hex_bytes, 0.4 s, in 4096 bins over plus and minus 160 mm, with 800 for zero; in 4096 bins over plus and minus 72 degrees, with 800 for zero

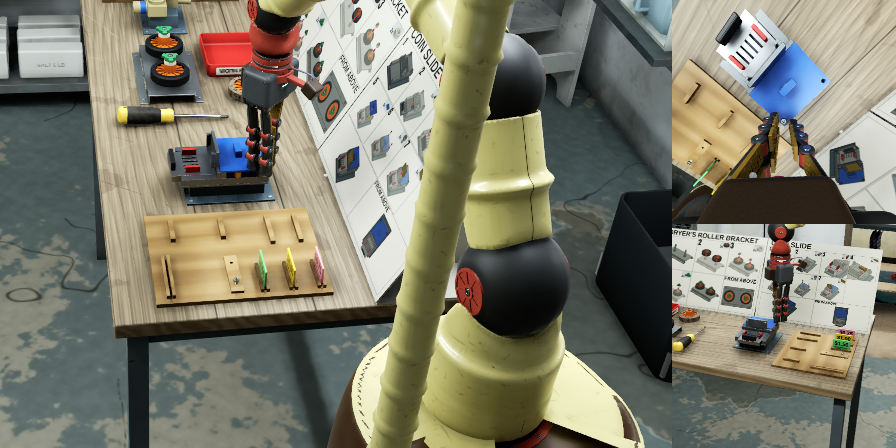R -19 1033 1555, 0 100 0, 52 0 86, 16. Base. Camera 1113, 6 60 80, 100 -10 0

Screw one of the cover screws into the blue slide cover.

800800800800803800F34800800800
